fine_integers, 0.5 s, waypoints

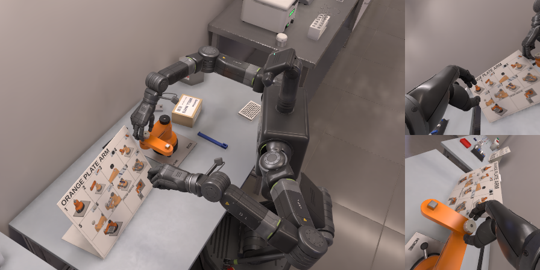R 536 24 211, 0 0 -100, 41 91 0, 45, tips 15 16 124, 24 77 126, 6 77 125, -10 40 66, -21 39 59. L 400 370 372, 51 -14 -85, -82 22 -53, 30, tips 15 -24 124, 24 -69 126, 6 -69 125, -10 -40 66, -22 -40 59. Base. Camera 222 1128 1423, 5 -69 -73, -99 -14 7
53593,2356,21094,-6592,-30700,15,4543,1497,1632,12436,2350,7668,12580,622,7681,12529,-1001,4037,6579,-2149,3940,5934,40006,36978,37202,-16633,21688,-6221,2981,1540,-2445,12409,2370,-6927,12552,617,-6925,12508,-952,-4037,6600,-2175,-3955,5938,0,0,0

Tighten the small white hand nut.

53720,2440,21043,8075,-30378,-21,4572,1504,1602,12450,2351,7643,12580,622,7662,12524,-1004,4043,6631,-2106,3925,5901,40051,36988,37194,-16625,21679,-6227,2978,1537,-2415,12481,2431,-6927,12564,615,-6912,12503,-951,-4037,6606,-2165,-3955,5947,3,4,2
